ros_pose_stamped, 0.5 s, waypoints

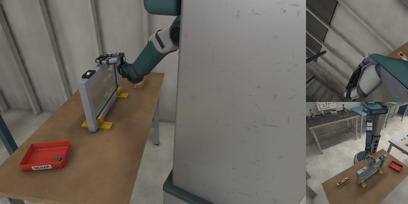R 280 693 1011, -29 96 5, 96 29 -1, 48, tips 16 3 124, 15 87 125, 7 45 63. Base. Camera -425 4 1343, 74 42 -53, 49 -87 -2
pose: {position: {x: 0.2799, y: 0.6929, z: 1.0112}, orientation: {x: -0.413, y: -0.551, z: -0.430, w: 0.584}}
gripper: {position: 0.0480}
thumb: {thumb_x: 0.0159, thumb_y: 0.0031, thumb_z: 0.1241}
index: {index_x: 0.0151, index_y: 0.0874, index_z: 0.1252}
middle: {middle_x: 0.0065, middle_y: 0.0449, middle_z: 0.0631}
base: {forward: 0.0000, left: 0.0000, turn_left: 0.000}

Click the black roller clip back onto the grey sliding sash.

pose: {position: {x: 0.2799, y: 0.6925, z: 1.0137}, orientation: {x: -0.409, y: -0.546, z: -0.433, w: 0.589}}
gripper: {position: 0.0328}
thumb: {thumb_x: 0.0164, thumb_y: 0.0131, thumb_z: 0.1242}
index: {index_x: 0.0156, index_y: 0.0783, index_z: 0.1252}
middle: {middle_x: 0.0066, middle_y: 0.0450, middle_z: 0.0631}
base: {forward: -0.0001, left: 0.0000, turn_left: 0.000}
